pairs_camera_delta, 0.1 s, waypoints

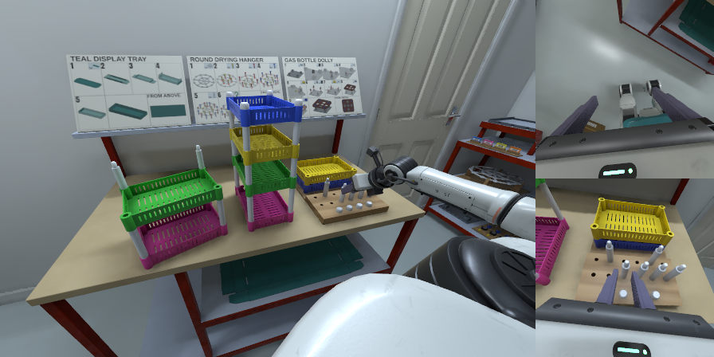R 317 46 765, -13 26 96, 98 -9 16, 30. L -238 281 108, 0 87 50, 63 -39 67, 128. Base. Head -51 30. Camera 529, 0 -87 -50

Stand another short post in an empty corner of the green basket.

R: position x=-4 y=+11 z=+34 rotation rx=+0.0 ry=+0.1 rz=+0.0 | L: position x=+0 y=+0 z=+0 | base forward=+0 left=+0 turn_left=+0.0 | head pan=+0.4 tilt=+0.1
